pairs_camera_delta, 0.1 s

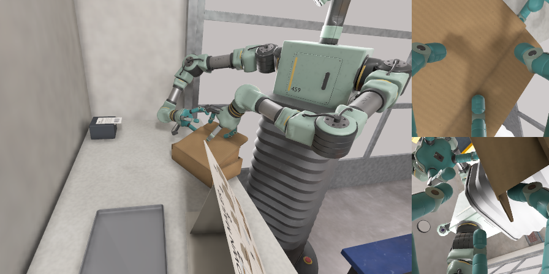R -17 -71 1032, 80 20 -57, 58 0 81, 69, tips 0 -42 147, 36 21 146, -38 22 147. L 39 -23 927, -42 46 78, -38 -87 31, 82, tips 0 49 146, 42 -25 146, -41 -27 147. Base. Camera 549, 8 -89 -44

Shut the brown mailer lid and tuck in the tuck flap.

R: position x=+0 y=+0 z=+1 grip=+8 thumb thumb_x=+0 thumb_y=-6 thumb_z=+0 index index_x=+6 index_y=+4 index_z=+0 middle middle_x=-4 middle_y=+3 middle_z=+0 | L: position x=-12 y=+10 z=-3 rotation rx=+2.6 ry=+1.9 rz=-3.3 grip=+1 thumb thumb_x=+0 thumb_y=+1 thumb_z=+0 index index_x=+0 index_y=+0 index_z=+0 middle middle_x=-1 middle_y=-2 middle_z=+0 | base forward=+0 left=+0 turn_left=+0.0
